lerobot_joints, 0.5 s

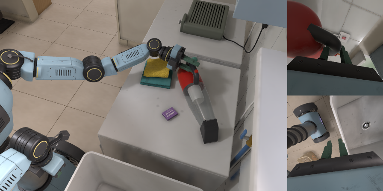R joints 110 24 -94 109 -71 88 2, 368 -51 113, -1 0 -100, 99 -14 0, 22. L joints 64 29 25 37 60 -54 -152, 713 553 140, 98 -18 -12, 13 8 99, 32. Torso joints 172. Camera 724 -198 858, -19 58 -79, 94 33 1
{"right_j1.pos": 109.7, "right_j2.pos": 24.2, "right_j3.pos": -94.0, "right_j4.pos": 109.0, "right_j5.pos": -71.4, "right_j6.pos": 88.2, "right_j7.pos": 2.0, "right_grip.pos": 20, "left_j1.pos": 63.6, "left_j2.pos": 29.3, "left_j3.pos": 25.4, "left_j4.pos": 37.3, "left_j5.pos": 59.6, "left_j6.pos": -53.8, "left_j7.pos": -151.7, "left_grip.pos": 29, "t1.pos": 172.0}

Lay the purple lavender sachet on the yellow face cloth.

{"right_j1.pos": 109.7, "right_j2.pos": 24.1, "right_j3.pos": -94.0, "right_j4.pos": 109.0, "right_j5.pos": -71.4, "right_j6.pos": 88.2, "right_j7.pos": 2.0, "right_grip.pos": 20, "left_j1.pos": 56.9, "left_j2.pos": 24.9, "left_j3.pos": 25.3, "left_j4.pos": 51.6, "left_j5.pos": 46.7, "left_j6.pos": -47.5, "left_j7.pos": -137.1, "left_grip.pos": 29, "t1.pos": 171.8}
